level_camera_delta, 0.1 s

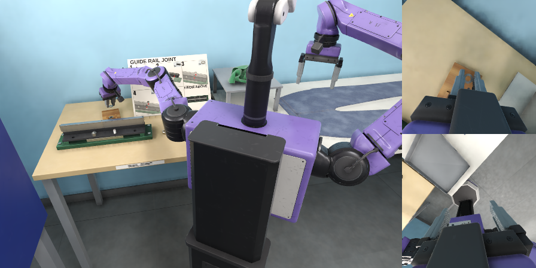R 372 359 833, 0 100 0, 91 0 -42, 94. L -495 672 1295, -29 88 38, 79 0 61, 22. Base. Camera 1527, -1 56 83, 100 1 0

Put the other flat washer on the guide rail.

R500500500 L505496498500500500478 B500500500
